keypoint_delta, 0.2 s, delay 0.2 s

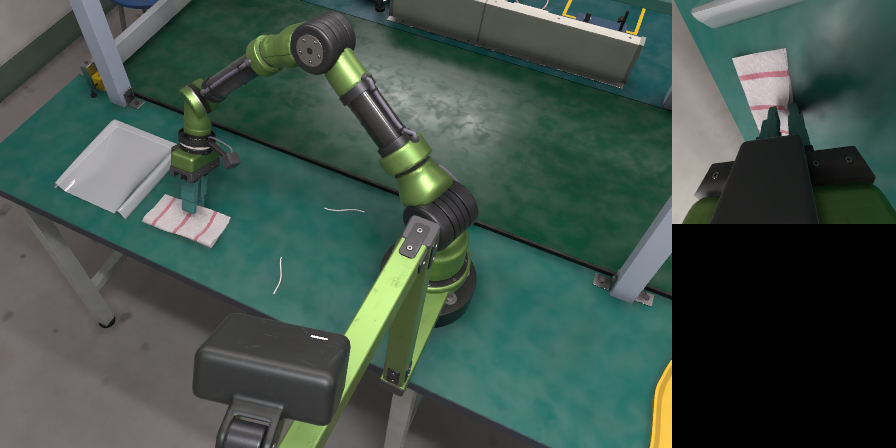R -294 945 743, -18 91 -38, 39 42 82, 16. Camera 1716, -1 81 59, 100 1 0

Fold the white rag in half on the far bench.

R502499502497497495501501503
